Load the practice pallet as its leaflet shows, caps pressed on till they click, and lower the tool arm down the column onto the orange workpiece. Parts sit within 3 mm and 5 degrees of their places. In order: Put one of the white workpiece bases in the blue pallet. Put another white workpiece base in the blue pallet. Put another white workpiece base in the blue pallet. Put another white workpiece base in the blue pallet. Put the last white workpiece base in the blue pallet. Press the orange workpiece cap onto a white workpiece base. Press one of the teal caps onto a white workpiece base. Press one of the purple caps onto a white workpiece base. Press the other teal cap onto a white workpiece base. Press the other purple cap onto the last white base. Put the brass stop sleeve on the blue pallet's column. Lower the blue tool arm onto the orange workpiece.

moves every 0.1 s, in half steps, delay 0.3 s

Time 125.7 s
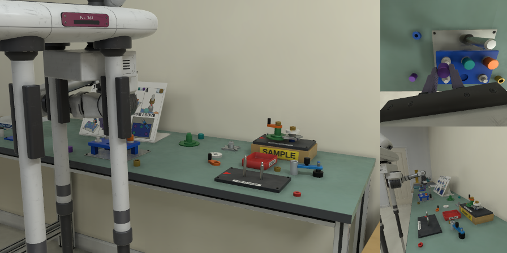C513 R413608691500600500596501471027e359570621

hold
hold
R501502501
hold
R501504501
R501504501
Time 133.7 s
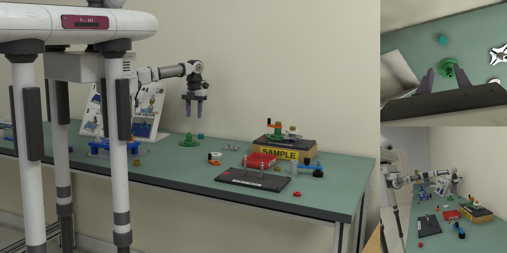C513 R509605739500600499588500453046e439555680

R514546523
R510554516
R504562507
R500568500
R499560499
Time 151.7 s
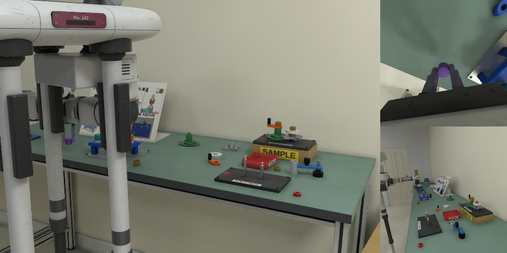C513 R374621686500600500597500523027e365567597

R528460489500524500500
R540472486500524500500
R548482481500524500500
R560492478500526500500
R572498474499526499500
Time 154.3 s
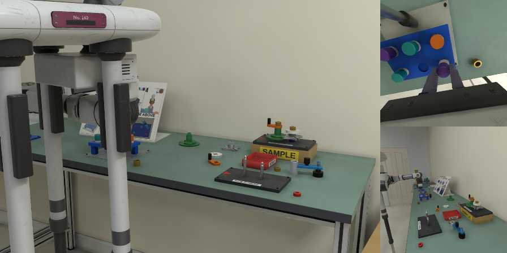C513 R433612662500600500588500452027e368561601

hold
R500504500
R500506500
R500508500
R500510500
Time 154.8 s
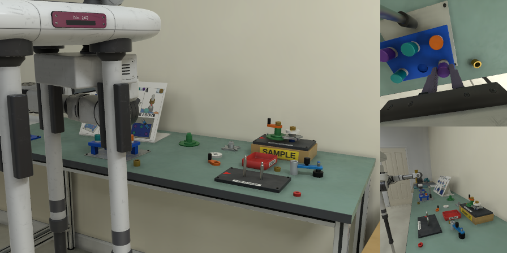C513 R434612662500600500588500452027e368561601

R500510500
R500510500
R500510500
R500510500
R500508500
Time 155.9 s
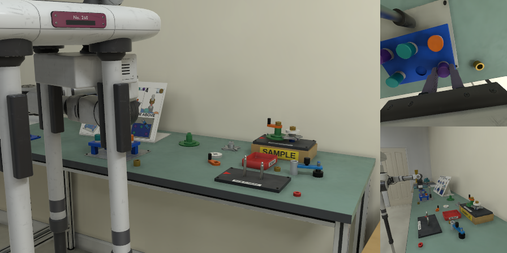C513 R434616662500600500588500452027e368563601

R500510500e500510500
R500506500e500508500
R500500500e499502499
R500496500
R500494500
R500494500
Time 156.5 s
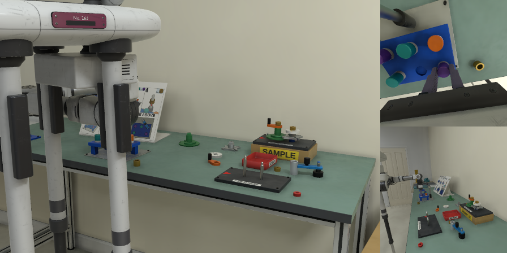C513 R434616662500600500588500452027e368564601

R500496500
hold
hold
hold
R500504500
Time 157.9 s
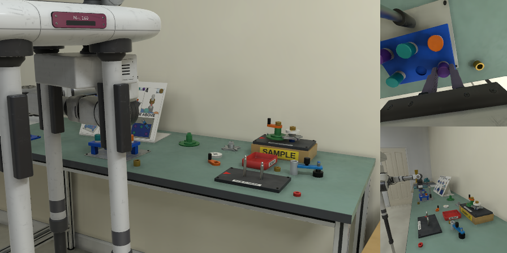C513 R434616662500600500588500452027e368564601

hold
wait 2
R500494500
R500486500
R500474500
R501466499
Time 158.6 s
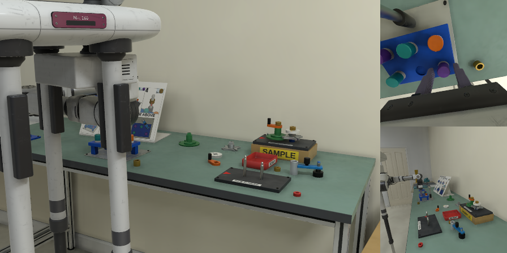C513 R434616662500600500588500452046e368564601

R503468494
R507476487
R517486475
R529492464
R542496451
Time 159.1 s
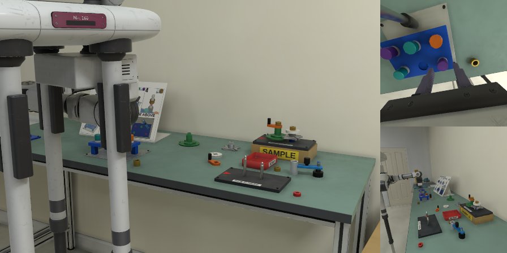C513 R434608662500600500588500452046e368560601

R547500443
R546504444
R539508451
R532518461
R524528468
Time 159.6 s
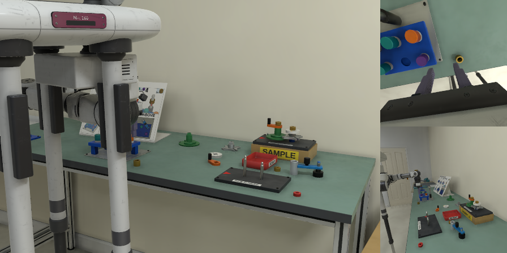C513 R444607649500600500588500452046e368559601

R520540475
R516550482
R510560490
R504564496
R503558497
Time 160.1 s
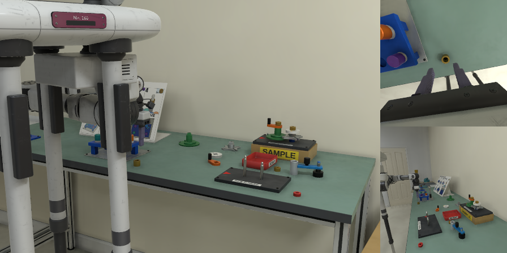C513 R451615640500600500588500452046e369560603

R500546500
R500532500
R499522501
hold
hold
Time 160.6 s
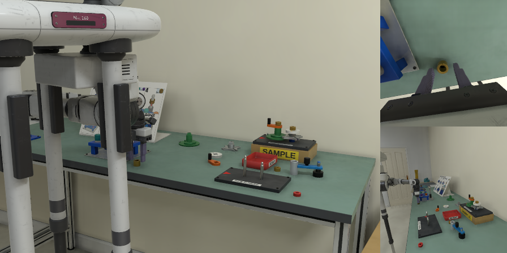C513 R452629639500600500588500452046e369568604

hold
R499498501
R499496501500500500460
R499496501500500500460
R499498501500500500460
hold
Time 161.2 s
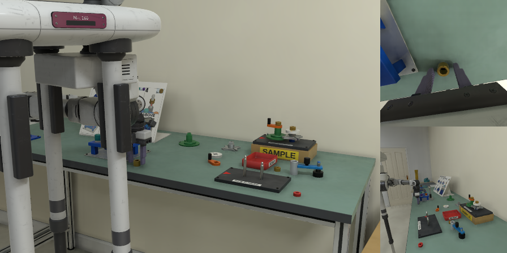C513 R452631640500600500588500452046e369569603

R500500500500500500464
hold
hold
hold
hold
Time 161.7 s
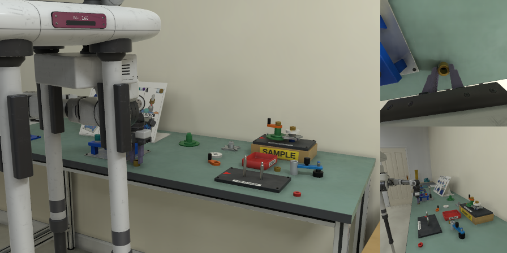C513 R452631640500600500588500452026e369569603

hold
R500494500
R499486501e499498499
R499474501e500492500
R501460501e500484503
R503444500
R501434499
R499428499
R496426501
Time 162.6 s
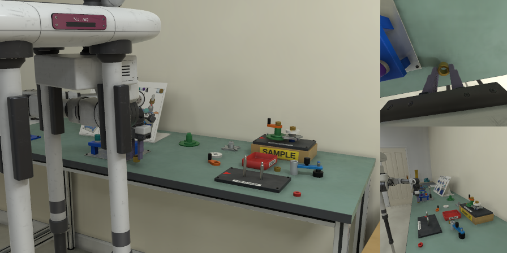C513 R452625640500600500588500452026e369567603

R497432508500498500500
R497438514500496500500
R496444518500494500500
R493450524500494500500
R491458531500496500500
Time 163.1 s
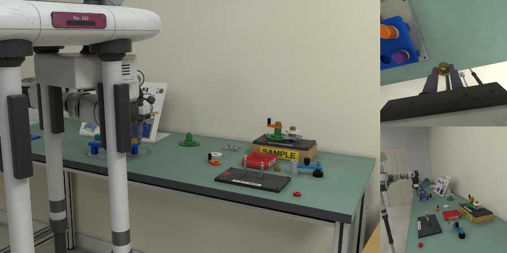C513 R451606640500600500588500452026e369557603

R491464537500496500500
R488470542500494500500
R484474546500494500500
R482480554500496500500
R482488559501496501500
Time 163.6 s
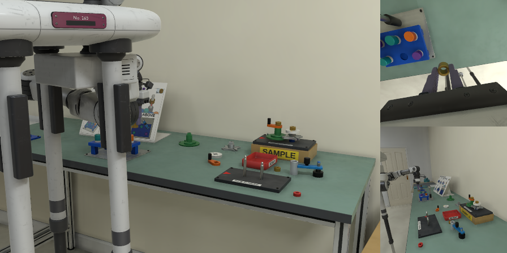C513 R449593648501600500590500456026e371551605

R482494568501494501500
R478496575500494500500
R475498580500494500500
R473498585
R475498586501496501500
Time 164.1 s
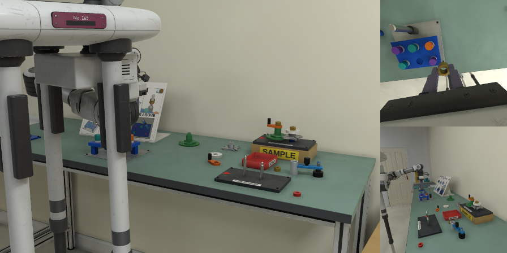C513 R445589663500600500592500461026e374549609

R475500583501494501500
R478504572
R482508559
R488514542
R491520528
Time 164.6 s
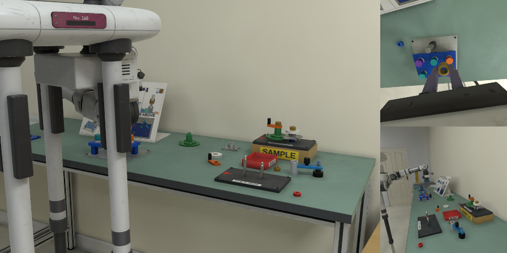C513 R438588685500600499594500466026e381549618

R496518516
R498514507
R500508500
hold
hold
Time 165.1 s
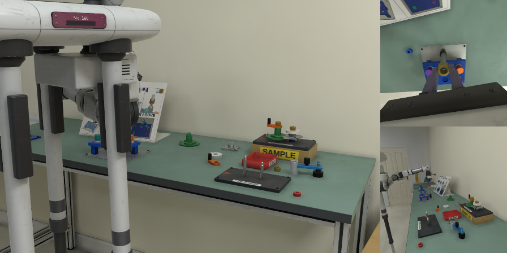C513 R435592696500600500594500466026e385551623

hold
R501502501
R500504503
R499504501
R500504500
R500506500
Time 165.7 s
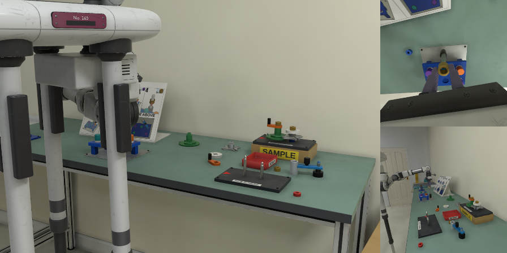C513 R435593696500600500594500466026e385552623

R500506500
R500506500
R499508499
R499512499
R500514500
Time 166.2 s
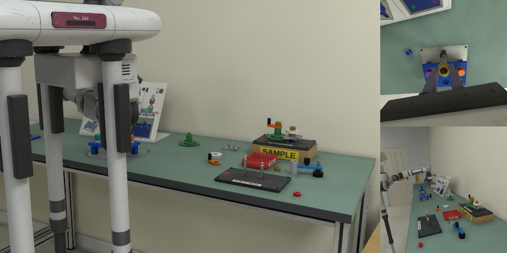C513 R435595696500600500594500466026e385553623

hold
hold
hold
R499508501
R497516500
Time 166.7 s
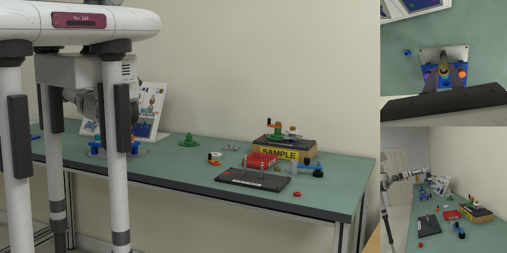C513 R435598696500600500594500466026e384554623

R499524499
R500530500
R500536500
R500538500
R501536501
R501532501
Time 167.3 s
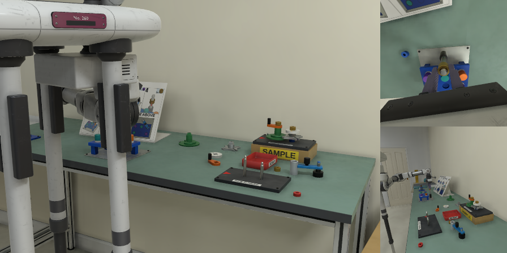C513 R435602696500600500594500466026e384556622

R500530500
R499528501
R499522501
R499516501
R499512501
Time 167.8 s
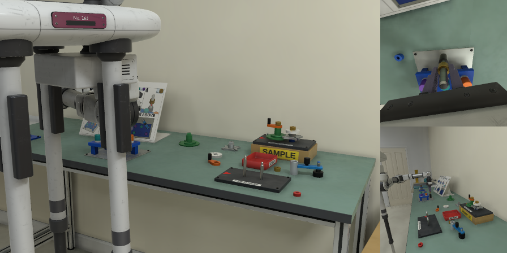C513 R435612696500600500594500466026e383561623

R499510501
hold
hold
hold
R499502501
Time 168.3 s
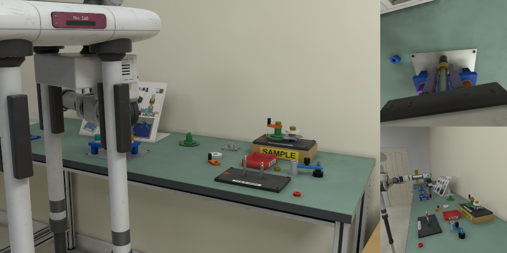C513 R435616696500600500594500466026e383563622

R497504500
hold
hold
R499502501500500500515
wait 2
R500502500
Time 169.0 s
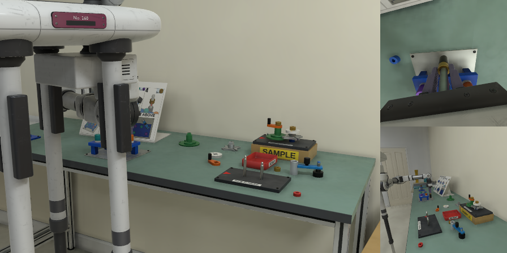C513 R435617696500600500594500466026e383563622

hold
hold
hold
hold
R499494499
R499486499
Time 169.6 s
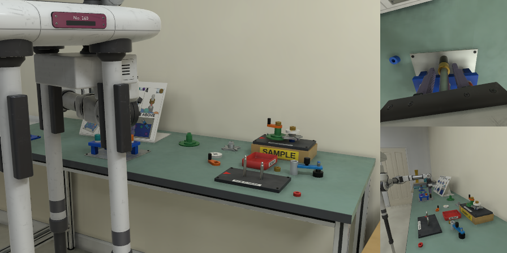C513 R435617696500600500594500466041e383564622

R501472499
R503458500
R501440501
R499430501
R500428500
R501436499
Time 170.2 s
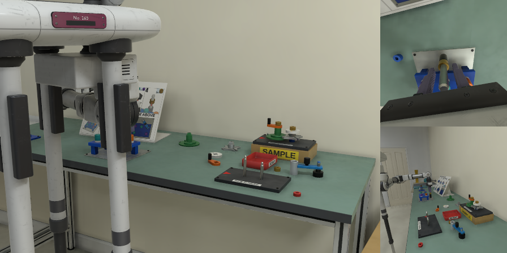C513 R435611696500600500594500466041e383561622

R506446497
R511458494
R524470490
R537482483
R553494477
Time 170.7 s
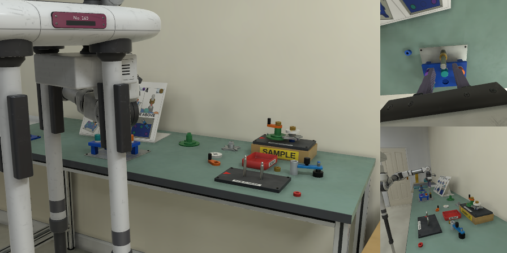C513 R435594696500600500594500466041e385552622

R564500468
R575506463
R584508460
R588510459500494500500
R590510457500486500500
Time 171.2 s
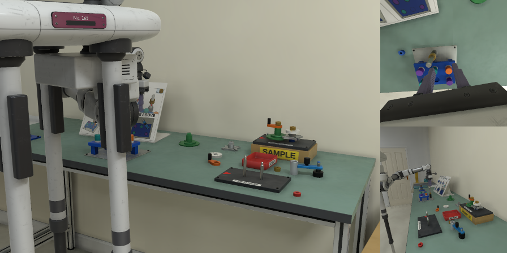C513 R447589690500600500594500466041e387549624

R590508457500482500500
R588506459499482499500
R588506459499482499500
R590506460500482500500
R587504460500484500500
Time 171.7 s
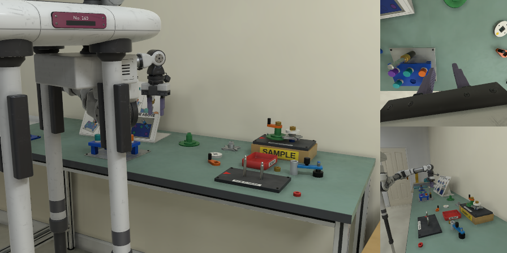C513 R470592679500600501597501474041e395547631

R587504460500482500500
R588506462499482499500
R590506460499482499500
R587508460501482499500
R587510460501482499500
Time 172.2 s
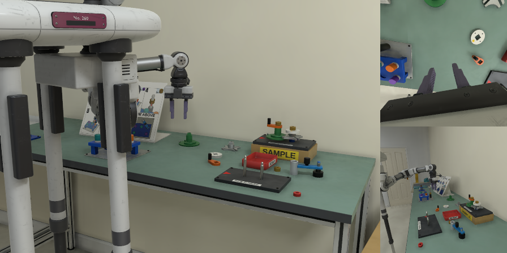C513 R492593669499600500599501489041e409545638

R588508462500484500500
R590506460499482499500
R588506459499482499500
R584504457501482499500
R585506456501482499500
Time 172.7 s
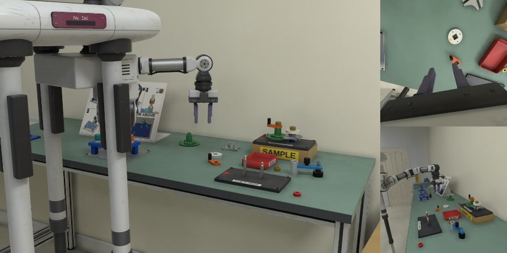C513 R518595657499600500600501508041e429542645

R587506454500482500500
R590506454500482500500
R590506454500482500500
R588506456500484497500
R590506457501484499500
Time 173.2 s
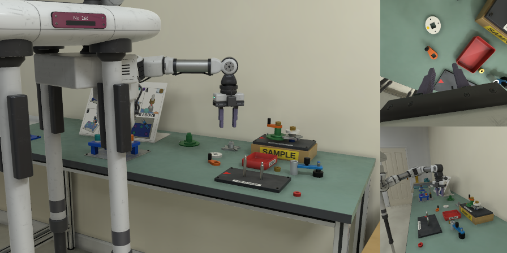C513 R542597645500600500597500525041e451541646

R590508457500482500500
R590510457500482500500
R588510459501482499500
R590506460501482499500
R591504459500482497500
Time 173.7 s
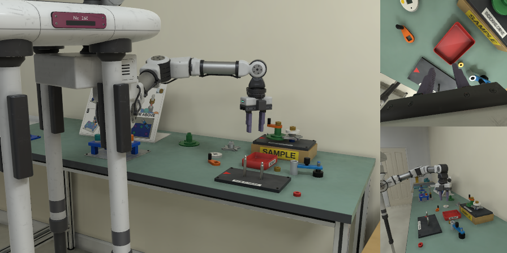C513 R566599633499600500591501541041e476542642

R590504457500482497500
R583508461500482500500
R574514464500484500500
R563522470
R550526477
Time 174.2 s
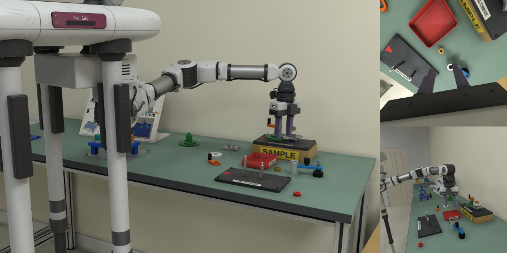C513 R590600622500600500583500556041e500545630

R537532483
R526538489
R517542495
R510540499
R506530500
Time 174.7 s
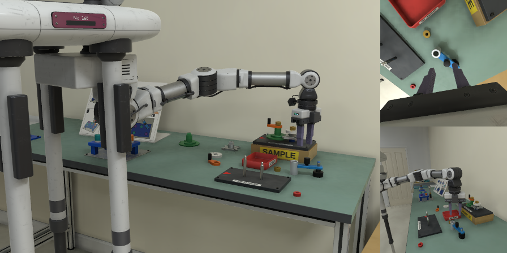C513 R606606614499600500579501561041e516550617

R501520501
R500510500
hold
hold
R499504501
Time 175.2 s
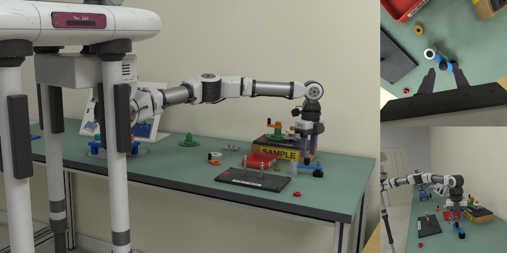C513 R608616613500600500579500561041e518555616

R499508501
R499518501
R500524500
R500522500
R500514500
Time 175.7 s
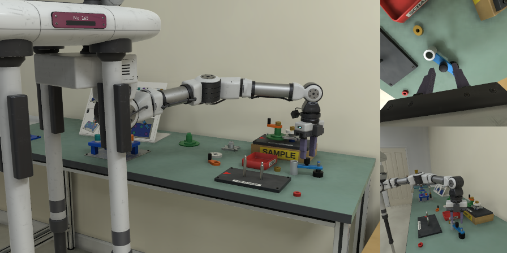C513 R608617614500600500579500561041e518556616

R499506501
hold
hold
R500500500500498500460
hold
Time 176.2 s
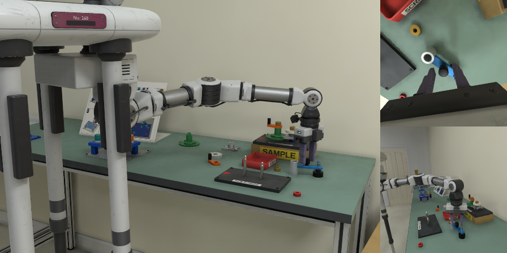C513 R608621614500600500579500561041e518558616

hold
hold
hold
hold
hold
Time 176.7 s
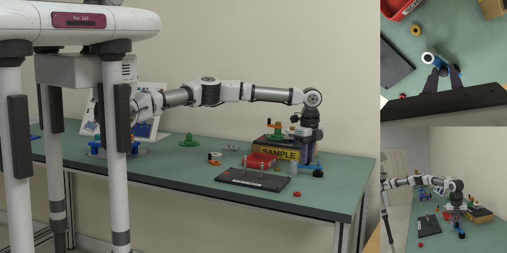C513 R608621614500600500578500562022e518558616

hold
R501494499
R501486499
R501474499
R500462500
R497448500
R494440503
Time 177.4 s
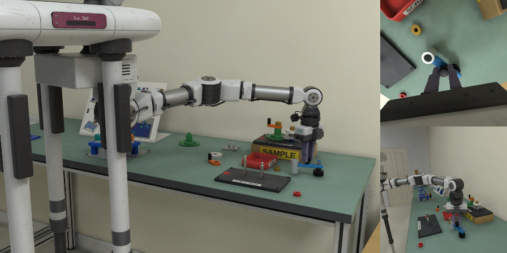C513 R608620614500600500578500562021e518557616

R489440506
R483446508
R474454511
R466460514500502500500
R459468518500508500500
